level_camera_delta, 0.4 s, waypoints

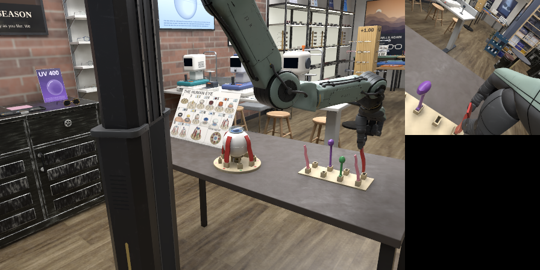R 575 368 1040, -3 100 4, 67 0 74, 7, tips 20 35 148, 22 71 150, 8 52 79, -13 50 71. Base. Camera 1314, -1 29 96, 100 4 0

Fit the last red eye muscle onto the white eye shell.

R500494499500500500493t501515496i502486495m500501497r500501497 B500500500
